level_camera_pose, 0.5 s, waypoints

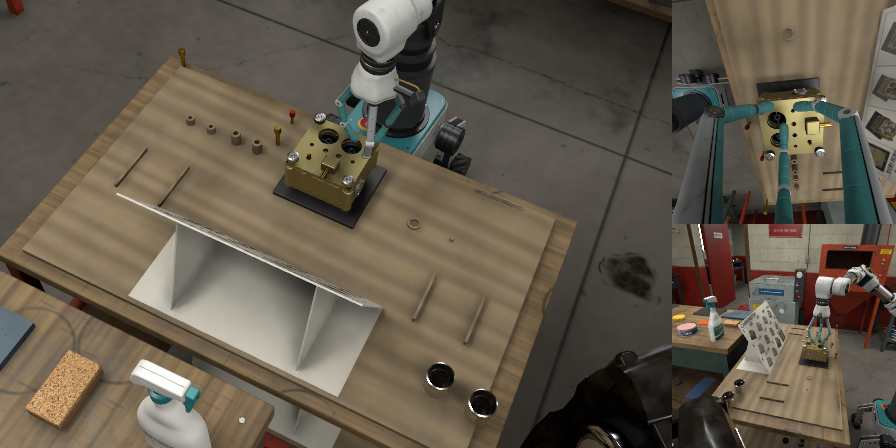R 128 1090 923, 0 100 0, -88 0 -47, 34, tips 0 -24 199, 20 11 199, -20 12 199. Base. Camera 1250, 5 83 56, 100 -7 0
R532772481500600500412500453034t500500500i500500500m500500500 B500500500

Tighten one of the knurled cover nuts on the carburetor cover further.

R525773467500600500470500404038t500499500i502502500m498501500
